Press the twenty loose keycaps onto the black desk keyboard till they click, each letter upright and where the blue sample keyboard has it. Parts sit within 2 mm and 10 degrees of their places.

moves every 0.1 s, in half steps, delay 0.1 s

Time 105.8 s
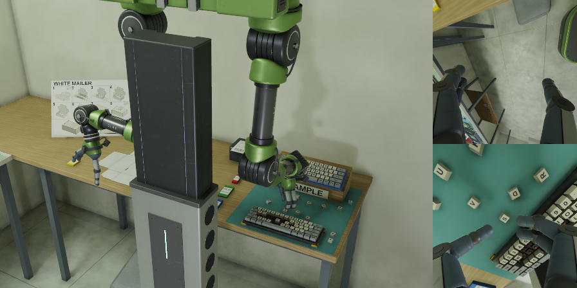C528 R572777640501600496522496402035t500473630i512525631m488525631e533686555 L372743648467593514567534434126t500575645i512426647m488426647e456686613

R528498574
R513498539503504500500
hold
R502498504
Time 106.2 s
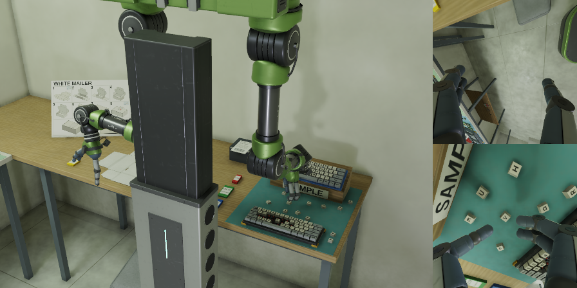C528 R576777652500600499519499402034t500473629i512525631m488525631e540687566 L372743648467593514567534434126t500575645i512426647m488426647e456686613

hold
hold
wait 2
R498512499502500501500t500501500i500499500m500499500
R498524499t500503499i500498499m500498499
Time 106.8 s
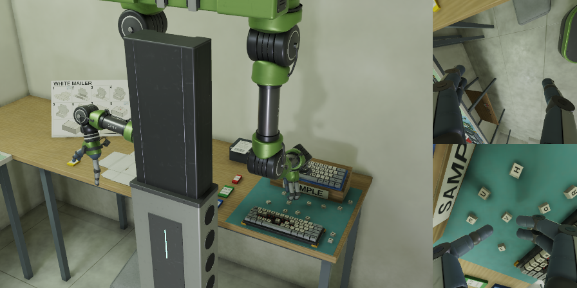C528 R576777653500600499518499402034t500473629i512525631m488525631e540687567 L372743648467593514567534434126t500575645i512426647m488426647e456686613

R500536500t500505500i500495500m500495500
R500540500503500500500i500495500
R500538500t500502500i500499500m500499500
R501530498t500502499i500499499m500499499
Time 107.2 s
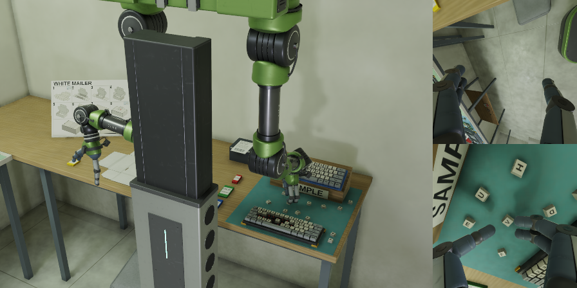C528 R576782653500600500518500402027t500478629i512521630m488521630e542687569 L372743648467593514567534434126t500575645i512426647m488426647e456686613

Rt500502500i500499500m500498500
R500508497t500502500i500498500m500498500
Rt500503499i500497500m500497500
Rt500502501m500498501
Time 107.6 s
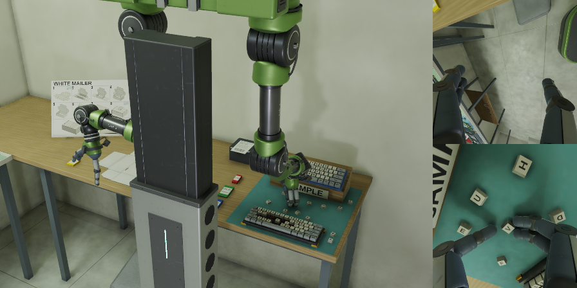C528 R576786653500600501518501402023t500480629i512520630m488520630e542687571 L372743648467593514567534434126t500575645i512426647m488426647e456686613

Rt500504501i500496501m500496501
Rt500504501i500496501m500496501
Rt500505500i500495500m500495500
Rt500505500i500495500m500494500
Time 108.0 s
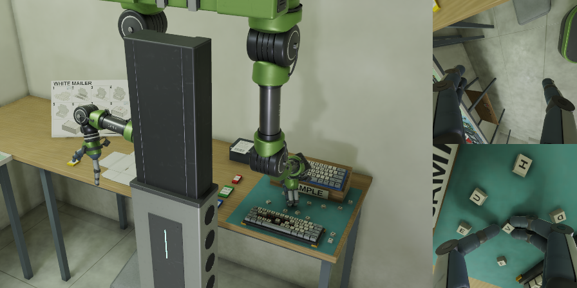C528 R576786653500600501518501402014t500484630i512516631m488516631e542687571 L372743648467593514567534434126t500575645i512426647m488426647e456686613

Rt500505500i500495500m500494500
Rt500501499i500499499m500499499
Rt500503498i500498498m500498498
Rt500504497i500497498m500497497
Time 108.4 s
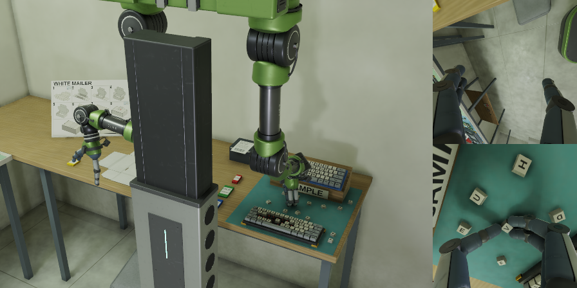C528 R576786653500600501518501402010t500486630i512513631m488514632e542687571 L372743648467593514567534434126t500575645i512426647m488426647e456686613

Ri500497498
Ri500496498m500496498
hold
hold
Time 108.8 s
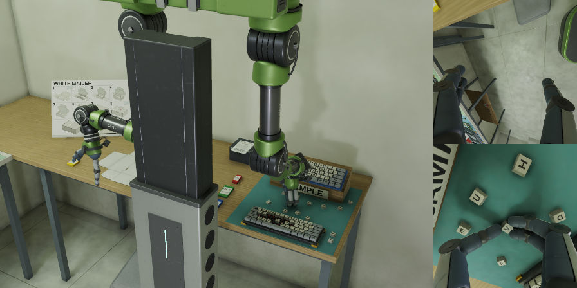C528 R576786653500600501518501402010t500487629i512514631m488514631e542687571 L372743648467593514567534434126t500575645i512426647m488426647e456686613

R500496500
R500492500497500500500
R500482497
R496472492
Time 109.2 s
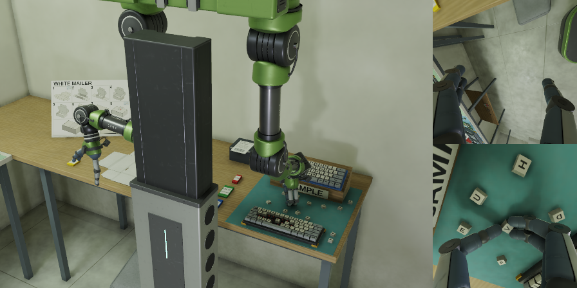C528 R576785653500600500518500402009t500487629i512513631m488514631e542687571 L372743648467593514567534434126t500575645i512426647m488426647e456686613

R489462475
R475456452498496499500
R459458421497494498500
R444466393496490499500
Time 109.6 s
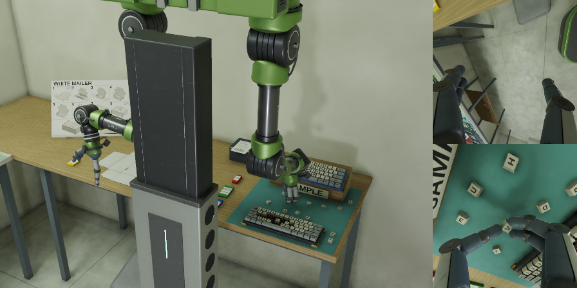C528 R574780649500600499519499402009t500487629i512513631m488513631e540687566 L372743648467593514567534434126t500575645i512426647m488426647e456686613

R434478373494490498500
R431486364493490500500
R431494366493490500500
R437498378494490498500
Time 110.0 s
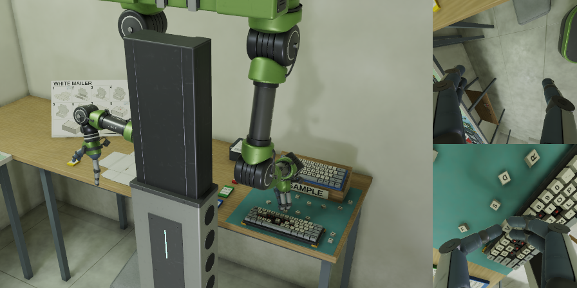C528 R564776629501600496525496403009t500487629i512513631m488513631e530684548 L372743648467593514567534434126t500575645i512426647m488426647e456686613

R452500406496492499500
R465500435496494499500
R481500464
hold
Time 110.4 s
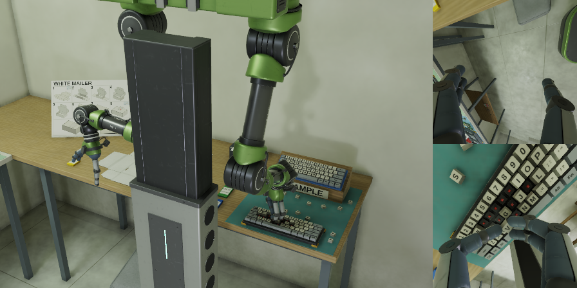C528 R556776614502600494529493404008t500487629i512513631m488513631e522679535 L372743647467593514567534434126t500575645i512426647m488426647e456686613

hold
R500500497
hold
hold
R501504498
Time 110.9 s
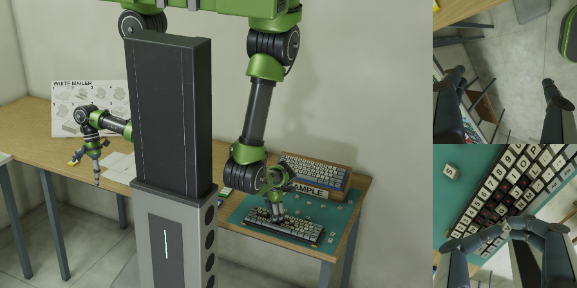C528 R555776613502600493529493405008t500487629i512513631m488513631e521679534 L372743648467593514567534434126t500575645i512426647m488426647e456686613

R501510498
R501514498
R500516500
R500514500503500500500
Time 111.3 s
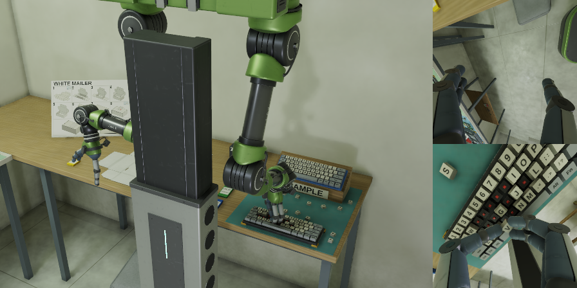C528 R555777613502600493529492405008t500487629i512513631m488513631e521679534 L372743648467593514567534434126t500575645i512426647m488426647e456686613

R500512500t500502500i500497499
Rt500501500i500499500m500499500
Rt500499500i500501500m500501500
Rt500498500i500502500m500502500
